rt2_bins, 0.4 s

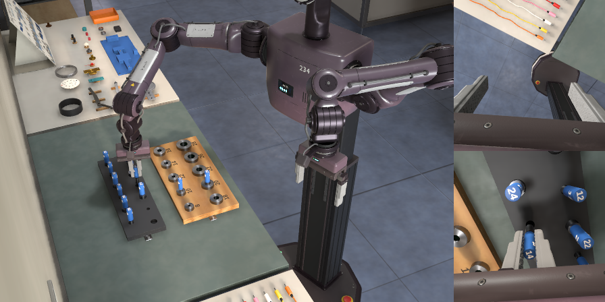R 489 -392 62, 1 0 -100, 83 -57 1, 14. L 429 322 400, 0 0 -100, 0 -100 0, 110. Base. Camera 1320 921 1350, -55 -56 -62, -71 70 -1

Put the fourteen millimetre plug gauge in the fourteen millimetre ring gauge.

0 78 125 153 128 128 128 255 128 128 128 128 128 128 0 128 128 128
